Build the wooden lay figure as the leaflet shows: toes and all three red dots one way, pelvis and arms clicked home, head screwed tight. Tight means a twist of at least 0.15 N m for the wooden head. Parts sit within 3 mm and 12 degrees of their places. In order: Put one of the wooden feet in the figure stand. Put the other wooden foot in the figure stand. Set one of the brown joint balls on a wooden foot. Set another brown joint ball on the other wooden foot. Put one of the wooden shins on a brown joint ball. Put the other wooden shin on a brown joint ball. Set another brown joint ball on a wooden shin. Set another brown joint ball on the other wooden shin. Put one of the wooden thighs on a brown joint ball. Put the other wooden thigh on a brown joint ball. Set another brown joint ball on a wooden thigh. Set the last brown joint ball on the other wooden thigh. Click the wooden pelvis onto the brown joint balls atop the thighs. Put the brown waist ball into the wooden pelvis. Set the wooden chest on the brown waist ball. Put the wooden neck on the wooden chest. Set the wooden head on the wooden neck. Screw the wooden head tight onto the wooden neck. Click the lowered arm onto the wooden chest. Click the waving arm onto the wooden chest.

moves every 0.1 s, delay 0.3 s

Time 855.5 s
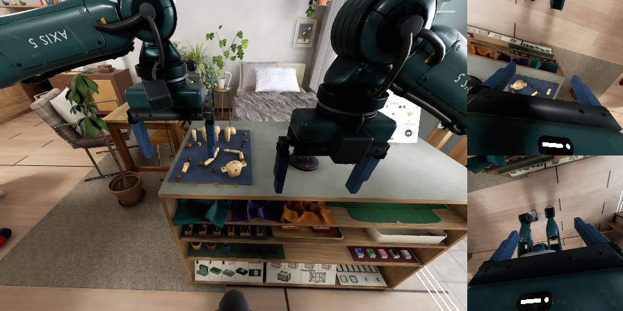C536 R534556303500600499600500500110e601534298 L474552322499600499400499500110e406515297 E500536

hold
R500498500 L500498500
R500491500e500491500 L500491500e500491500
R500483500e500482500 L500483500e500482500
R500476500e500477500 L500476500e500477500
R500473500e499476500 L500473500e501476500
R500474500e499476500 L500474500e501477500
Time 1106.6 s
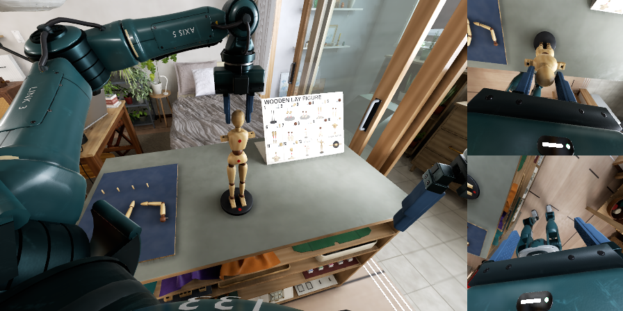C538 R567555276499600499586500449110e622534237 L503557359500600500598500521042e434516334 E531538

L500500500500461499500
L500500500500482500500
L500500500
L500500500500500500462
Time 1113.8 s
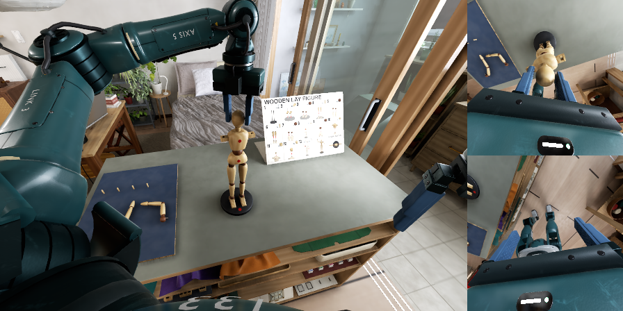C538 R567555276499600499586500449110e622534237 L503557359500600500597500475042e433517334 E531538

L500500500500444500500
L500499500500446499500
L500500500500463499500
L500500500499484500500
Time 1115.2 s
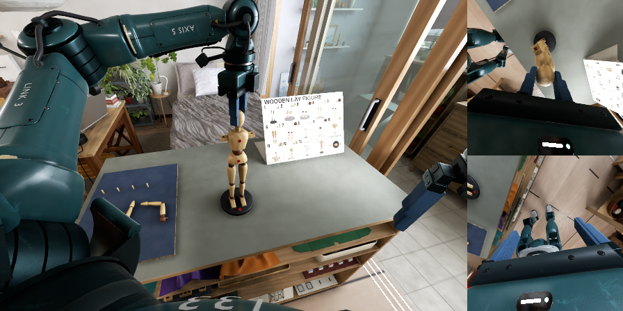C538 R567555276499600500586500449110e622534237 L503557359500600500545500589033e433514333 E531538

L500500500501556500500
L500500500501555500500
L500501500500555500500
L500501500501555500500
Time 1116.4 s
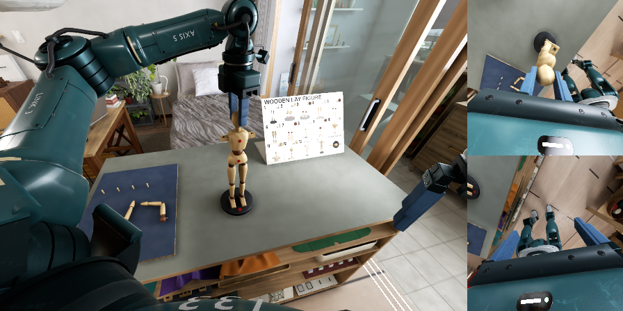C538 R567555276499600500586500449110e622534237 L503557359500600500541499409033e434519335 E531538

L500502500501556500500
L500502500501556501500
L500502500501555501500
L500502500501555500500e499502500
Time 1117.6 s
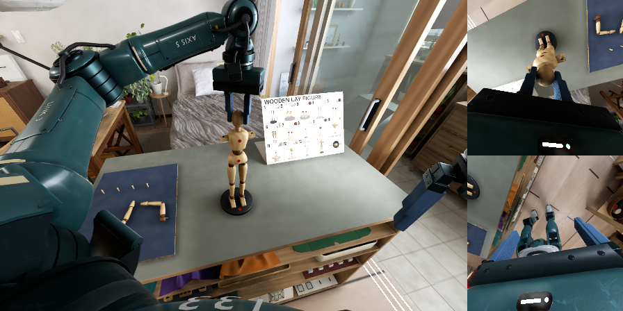C538 R567555276499600500586500449110e622534237 L503557359500600500410500543033e435525337 E531538

L499503500500513501500
hold
hold
L500500500500500500500
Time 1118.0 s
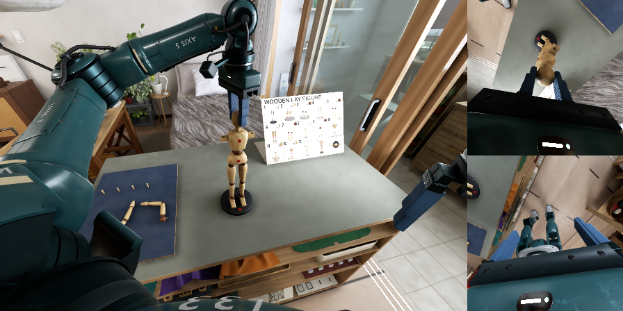C538 R567555276499600500586500449110e622534237 L503558359501600500449500586033e435526337 E531538

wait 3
L500500500500500500515
L500500500500500500509
hold
hold
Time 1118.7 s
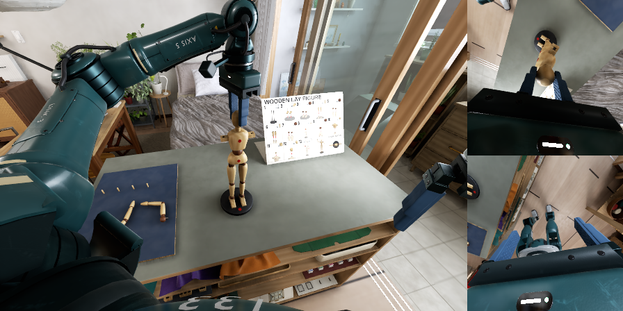C538 R567555276499600500586500449110e622534237 L503557359501600500450500587033e435526337 E531538

L500500500500498500500
L499501500500480501500
L499502500500459501500
L500502500500447500500
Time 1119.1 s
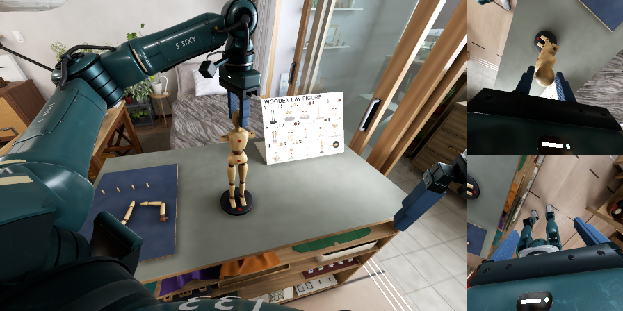C538 R567555276499600500586500449110e622534237 L503557359500600500450500587042e435526337 E531538

L500500500500444499500
L500500500500444499500e497495498
L500500500499444500500
L500500500499445500500
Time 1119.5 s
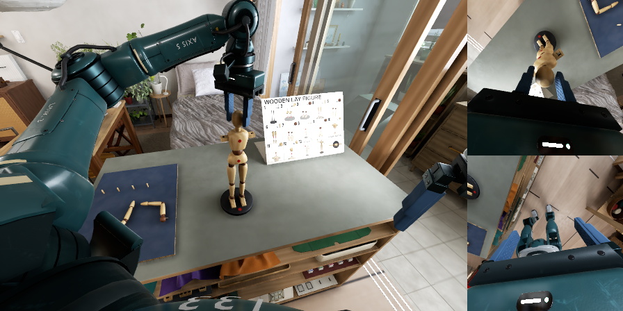C538 R567555276499600500586500449110e622534237 L503558359500600500415500553042e435525337 E531538

L500499500500444499500
L500499500500444499500e497495498
L500500500500444500500
L500500500499444500500
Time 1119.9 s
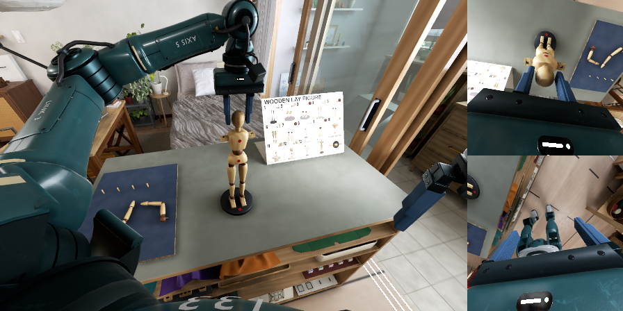C538 R567555276499600500586500449110e622534237 L503558359500600500403500474042e435524337 E531538

L501500500500444500500
L500500500500444500500
L500500500500445499500e498494498
L500500500500444499500
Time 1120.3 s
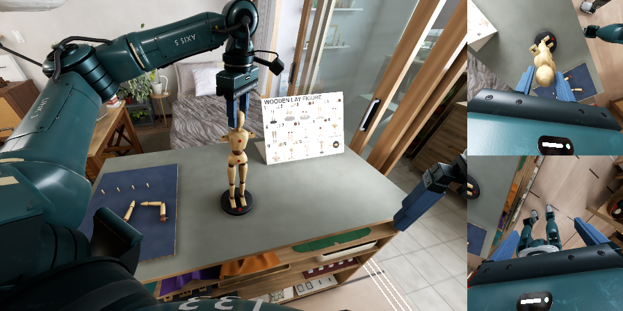C538 R567555276499600500586500449110e622534237 L503558359500600500453500412042e434522336 E531538

L500499500500444500500
L500500500499444500500
L500500500499444499500e499494498
L500500500500444499500
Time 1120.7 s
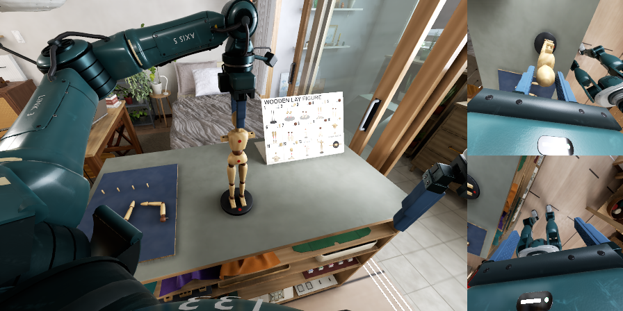C538 R567555276499600500586500449110e622534237 L503558359500600500532500405042e434520336 E531538

L500499500500444500500
L500499500500444500500
L500500500500445500500
L500500500499445500500e500493497
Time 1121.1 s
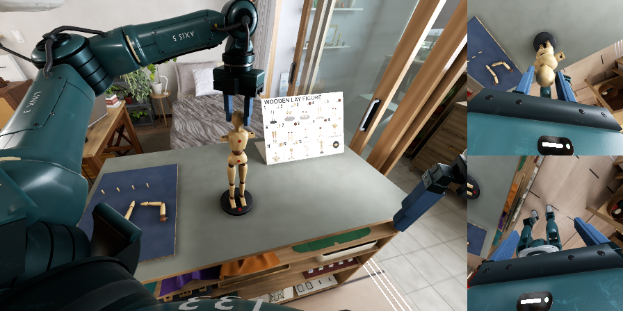C538 R567555276499600500586500449110e622534237 L503558359501600500591500459042e433518335 E531538

L500500500499444500496
L500499500500444500500
L500499500500445500500
L500500500500463500500
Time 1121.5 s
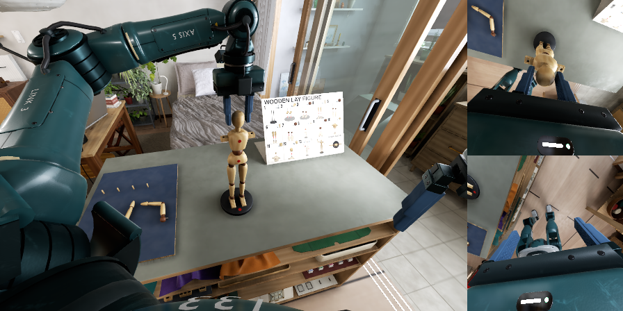C538 R567555276499600500586500449110e622534237 L503558359500600500592500538042e434516334 E531538

L500500500500484500500
hold
L500500500500500500462
hold
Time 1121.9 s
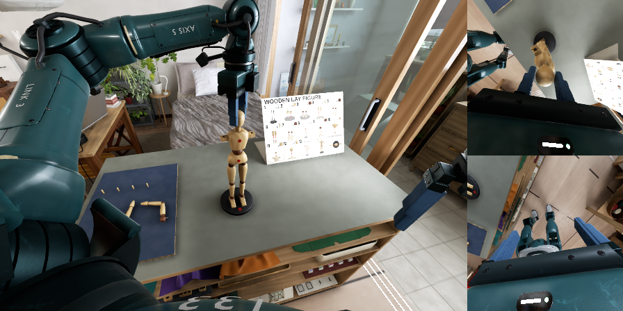C538 R567555276499600500586500449110e622534237 L503557359500600500544500590038e434514334 E531538

hold
hold
hold
hold
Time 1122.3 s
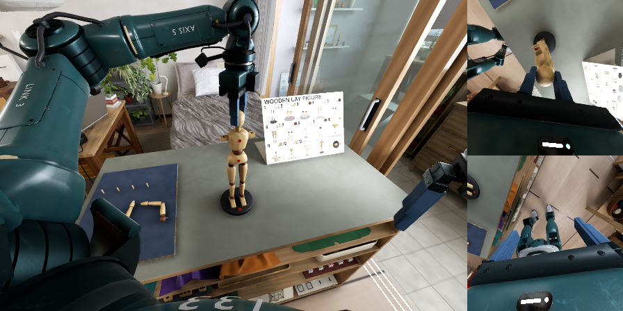C538 R567555276499600500586500449110e622534237 L503557359499600500541500591033e434514333 E531538

L500500500500523500500
L500501500500546500500e499503501
L500501500500556500500
L500501500500557500500
L500501500500557500500
L500501500500557500500
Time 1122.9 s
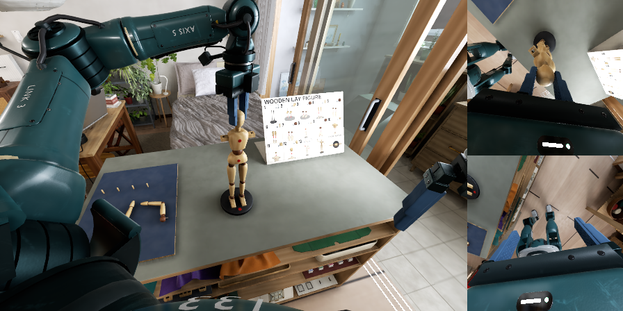C538 R567555276499600500586500449110e622534237 L503557359500600500568500573033e434515334 E531538

L500501500501556500500e499503501
L500501500501557500500
L500501500500557500500
L500502500500557501500
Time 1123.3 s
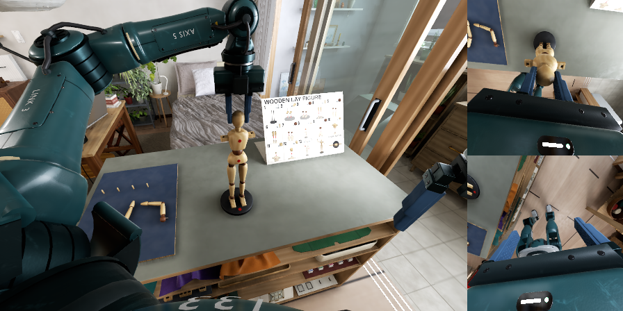C538 R567555276499600500586500449110e622534237 L503557359500600500600500499033e434518335 E531538

L500502500501557501500
L500502500501556501500e501503501
L500502500500557501500
L500502500500557500500
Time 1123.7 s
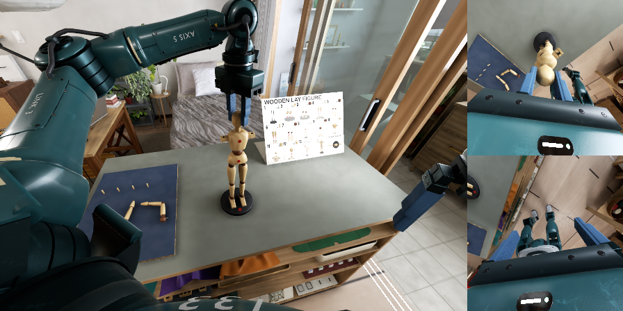C538 R567555276499600500586500449110e622534237 L503558359500600500574500433033e434520335 E531538

L500502500501557500500
L500502500501557500500
L500502500501557501500e499502500
L500503500500557501500
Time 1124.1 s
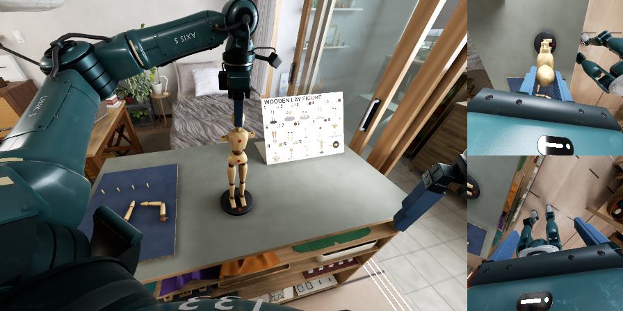C538 R567555276499600500586500449110e622534237 L503558359500600500490500400033e434521336 E531538

L500503500500557500500
L499503500500557500500
L500503500500557500500
L500503500500553501500e499502500
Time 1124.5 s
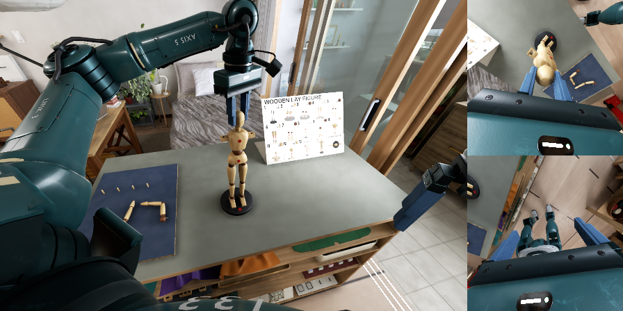C538 R567555276499600500586500449110e622534237 L503558359500600500420500440033e434523337 E531538

L500503500500534500500
L500503500500514500500
hold
hold
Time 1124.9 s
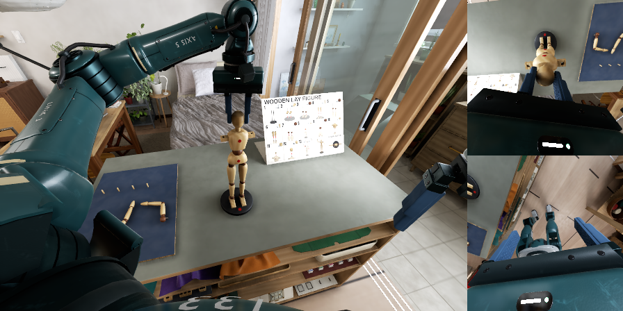C538 R567555276499600500586500449110e622534237 L503558359500600500401500516033e435524337 E531538

L500503500500508501500
L500503500500515501500
L500503500500518500500
L500503500500517500500
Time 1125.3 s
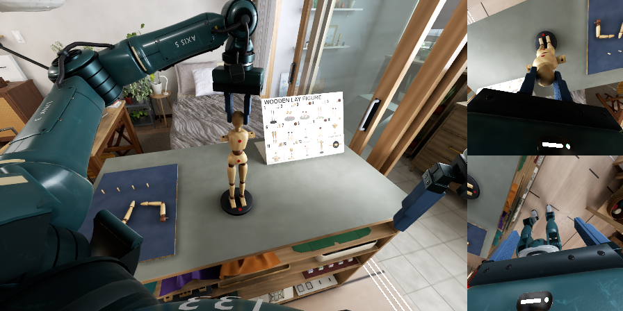C538 R567555276499600500586500449110e622534237 L503558359500600500404500528033e435524337 E531538

L500503500500511500500
hold
hold
L500500500500500500500
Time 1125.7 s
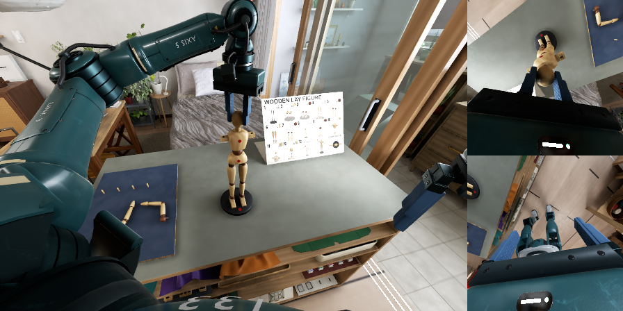C538 R567555276499600500586500449110e622534237 L503558359500600500413500548033e435525337 E531538

hold
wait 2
L500500500500500500514
L500500500500500500512
hold
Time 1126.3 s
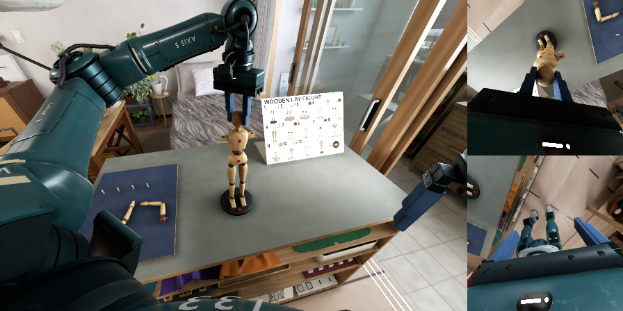C538 R567555276499600500586500449110e622534237 L503558359500600500414500551033e435525337 E531538

hold
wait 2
L500490501500501501500e503492499
L501478502e506481497
L501463502e507469493
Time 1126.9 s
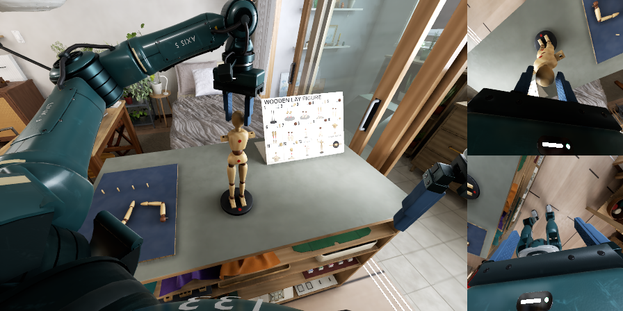C538 R567555276499600500586500449110e622534237 L503558359500600500414500551045e435525337 E531538

L498457504500500500485e505464489
L486466513502497497500e494477490
L474486523503494495500e480497493
L466511528504492494500e470513496
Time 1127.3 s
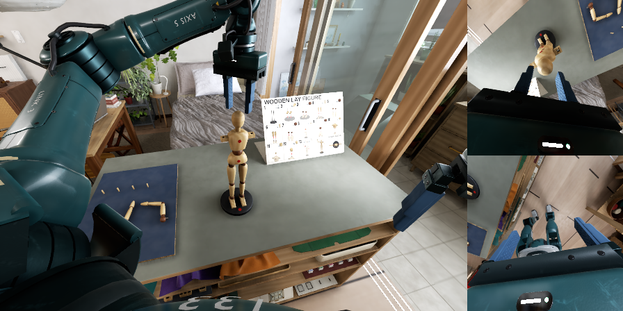C538 R567555276499600499586500449110e622534237 L503547360500600500415500552045e436518335 E531538

L465529528504492495500e465521495
L465538525504492496500
L465539522505492496500
L464540520506492497500
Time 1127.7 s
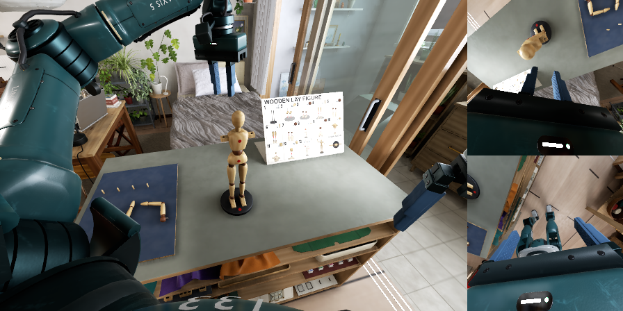C538 R567555276499600500586500449110e622534237 L492544369506600505411504545030e430514332 E531538

L463541517506493498500
L462542514505493498500
L462541511506493498500
L461541508506494499500
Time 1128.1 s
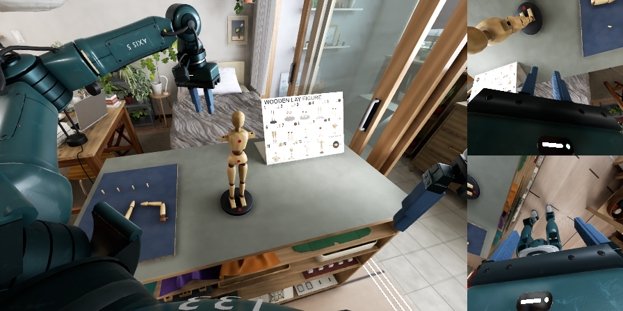C538 R567555276499600500586500449110e622534237 L477561378511599513406506534030e415525329 E531538

L461541505506495500500
L461541501506495501500
L460541498506495501500
L460540494506496501500
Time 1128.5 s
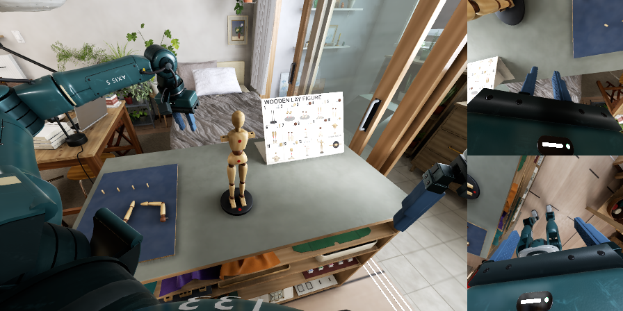C538 R567555276499600500586500449110e622534237 L461579383511597522404505526030e402534321 E531538

L460539490506497501500
L460538486506498502500
L461537482506499502500e480511463
L462536477506500502500e481512459
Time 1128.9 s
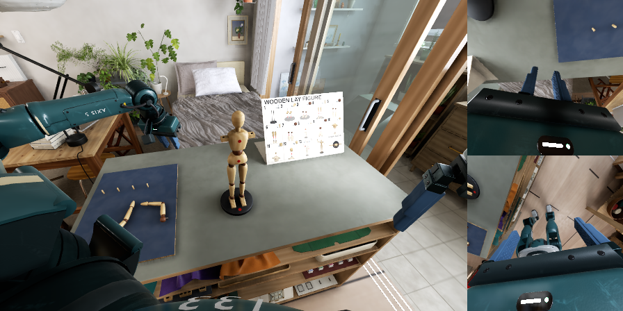C538 R567555276499600500586500449110e622534237 L444596381508595531402502520030e392541309 E531538

L463533473505500501500
L465530469505501501500
L467529464504503501500
L471524459504504501500e490502449
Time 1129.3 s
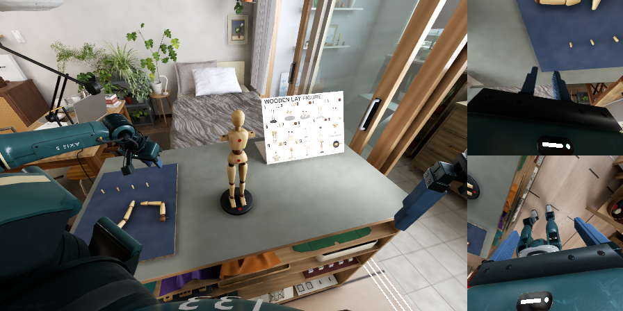C538 R567555276499600500586500449110e622534237 L428612373506592539402498519030e383545294 E531538

L473520455503505500500e493495449
L477515451503505499500e496479455
L480511448502506498500e500462463
L486506450502506497500e503453473
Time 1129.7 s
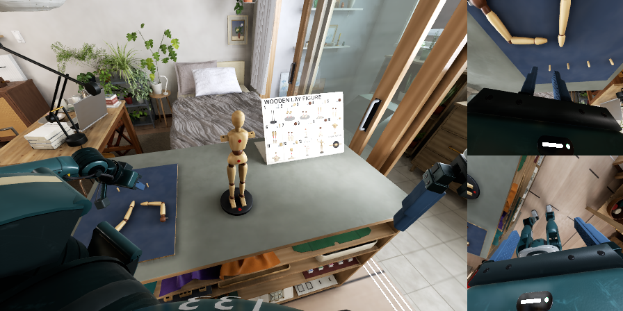C538 R567555276499600499586500449110e622534237 L415623357507589545403496523030e377546274 E531538

L491504455501506497500e506456487
L497508470500504497500e504473499
L501514486500503498500e501494508
L502512497
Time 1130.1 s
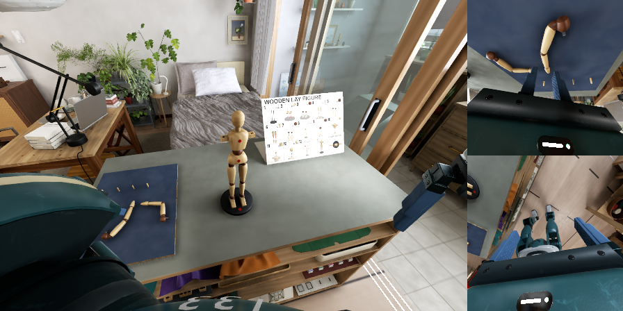C538 R567555276499600499586500449110e622534237 L407627336513587547405498530030e377533258 E531538

hold
hold
hold
L500505502500499500500
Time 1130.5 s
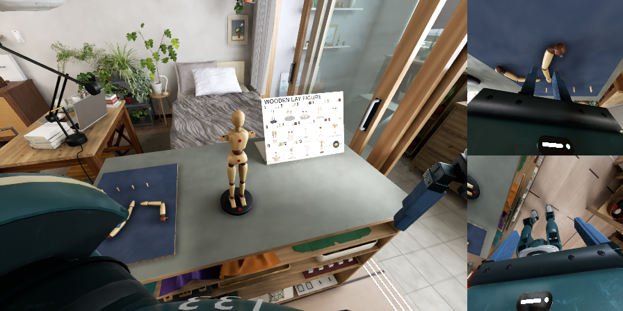C538 R567555276499600499586500449110e622534237 L407631330517587547406500534030e378527258 E531538

L501511504
L502513506e497513506
L502512506500499500500e498511509
L502511506e499511510
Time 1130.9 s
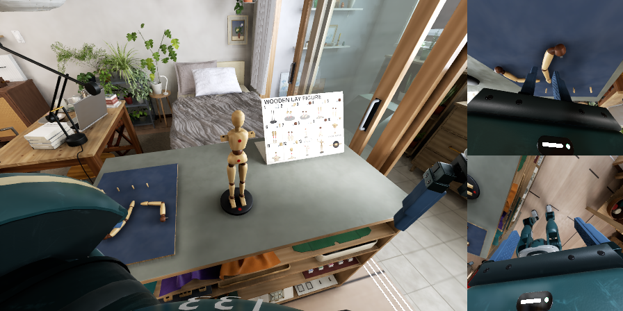C538 R567555276499600500586500449110e622534237 L407632330516587547406500533030e378528258 E531538

L501510505e499509507
L501506503e499506502
Le500503501
hold
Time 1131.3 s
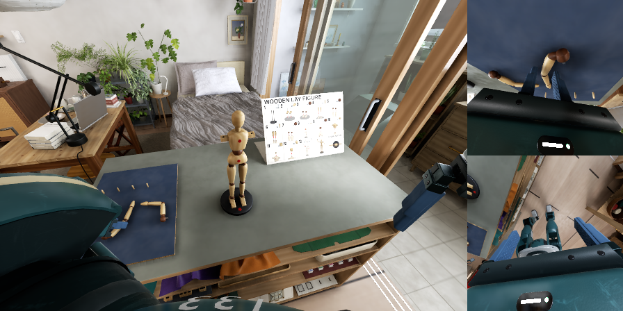C538 R567555276499600500586500449110e622534237 L408638333516587547405500532030e377534261 E531538

hold
hold
L500500500500500500470
hold
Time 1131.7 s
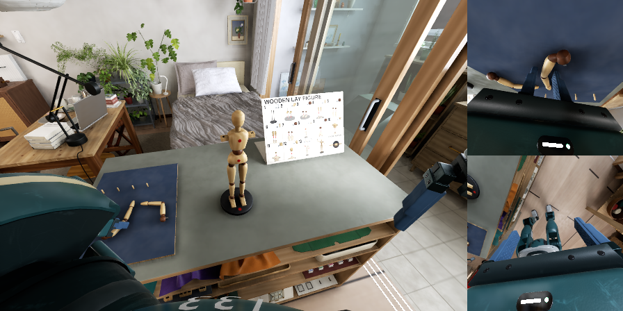C538 R567555276499600500586500449110e622534237 L408638333516587547405500532030e377535262 E531538

hold
hold
hold
hold
L499489500
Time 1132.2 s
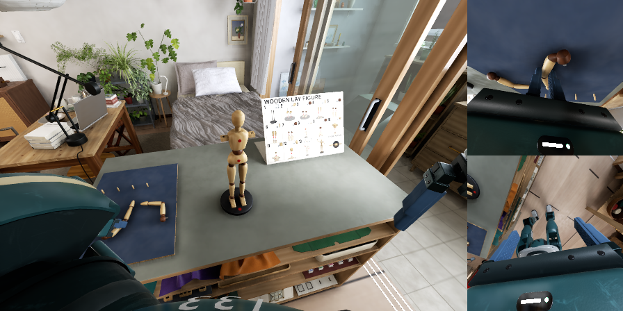C538 R567555276499600500586500449110e622534237 L408638333516587547405500532014e377535262 E531538

L499478501500499499500
L507471509499497497500e503476504
L516470519498494494500
L527476528496492491500
L535483532495490488500
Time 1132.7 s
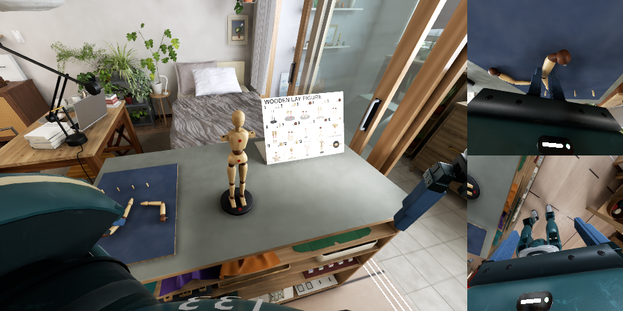C538 R567555276499600500586500449110e622534237 L408634334516587547405500532014e377530262 E531538

L539485533493490487500e501511529
L541484530491492486500e502512529
L543481527489494486500e504514530
L544478525488496487500e504515528
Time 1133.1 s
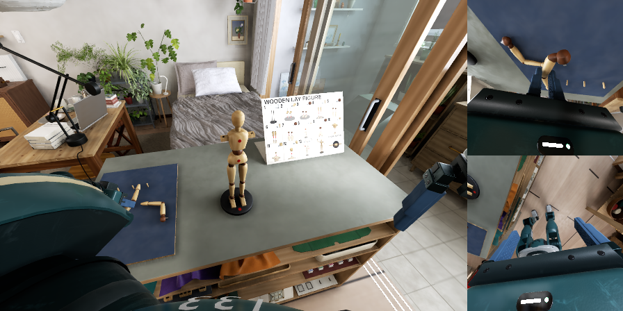C538 R567555276499600500586500449110e622534237 L418624344521587545403514520014e378526271 E531538

L544474522487499488500e506517529
L543472519486500488500
L542470518485502489500
L541468517484503490500
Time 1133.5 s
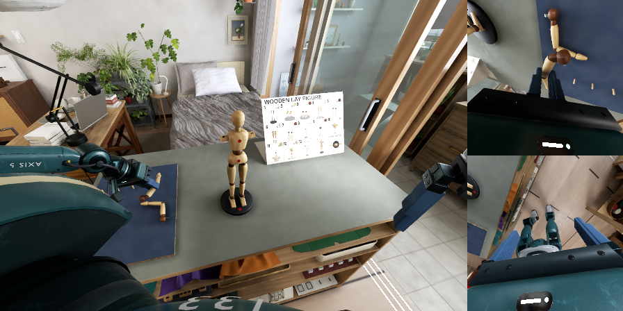C538 R567555276499600500586500449110e622534237 L436616356535588533406534507014e380532283 E531538

L540466516483504492500
L539465516483504493500
L539466517483504494500
L539468518483504496500
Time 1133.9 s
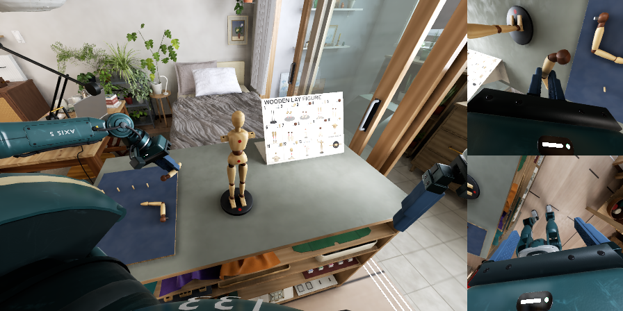C538 R567555276499600500586500449110e622534237 L454603364549586513413550500014e384538297 E531538

L540471518483504498500
L540473518483503498500
L541475515482503498500
L540478511482502498500
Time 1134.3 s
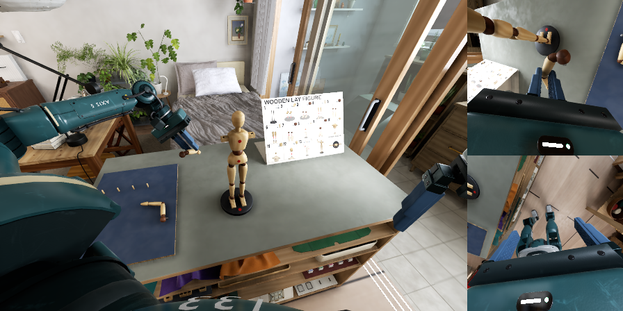C538 R567555276499600500586500449110e622534237 L470588371556582488417556492014e397543316 E531538

L539482508482502498500
L538484505482502498500
L542483501482503497500
L546481498483504495500
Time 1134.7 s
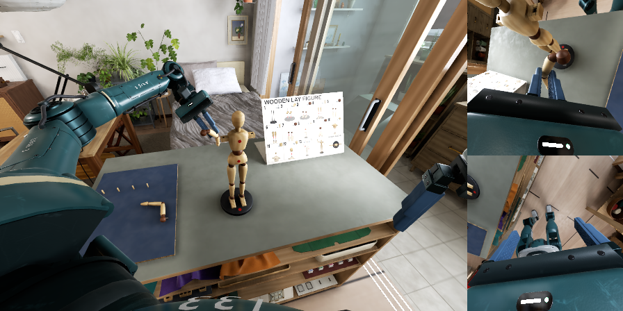C538 R567555276499600500586500449110e622534237 L487577377557574464418554481014e418545332 E531538

L548481491485506493500
L547484484488508493500
L540494476491510494500
L532504472492511496500
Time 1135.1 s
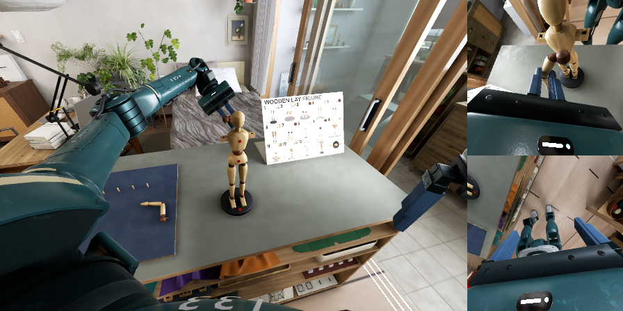C538 R567555276500600500586500449110e622534237 L505570378558559444420552471014e443544340 E531538

L518511475494508498500
L508512482496504499500
L501508491e491505501
L499503497499501500500e497500499
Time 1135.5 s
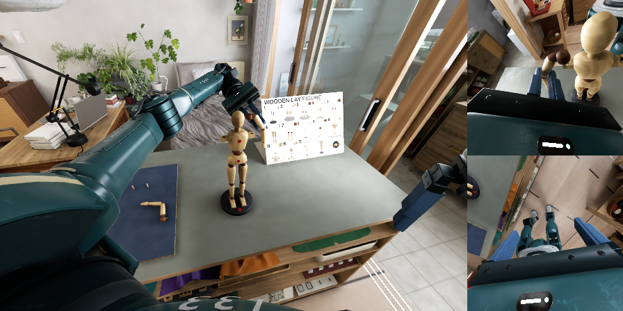C538 R567555276499600500586500449110e622534237 L522566369554545428420555474014e461546341 E531538

Le501499500
hold
hold
L498501500500499500500
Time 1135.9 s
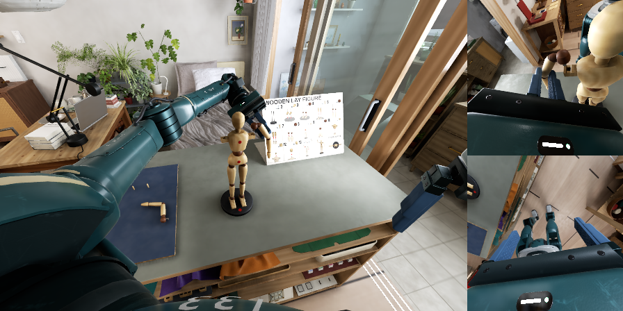C538 R567556276499600500586500449110e622534237 L524570364551541424420554475014e459549341 E531538

L497502500500499499500
L497503501
L498504501
L499504500
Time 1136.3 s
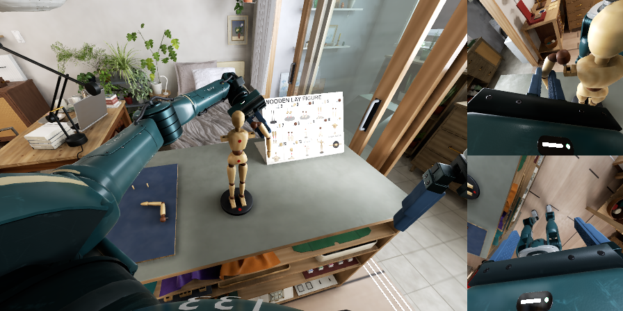C538 R567555276499600500586500449110e622534237 L524570364551541424420554475014e459549341 E531538

L499504500
L499504500
L500504500
L500503500
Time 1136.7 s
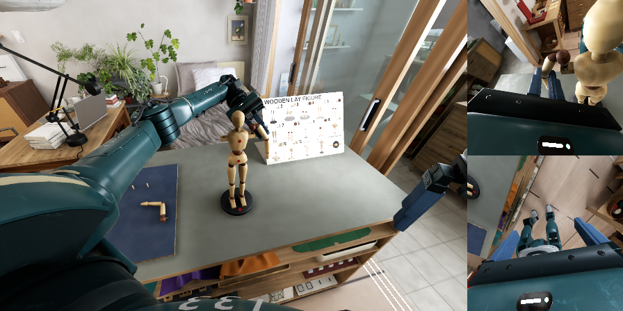C538 R567555276499600500586500449110e622534237 L523571364551541425420555475014e457550341 E531538

L500503500
L500504500
L500504500
L500504500
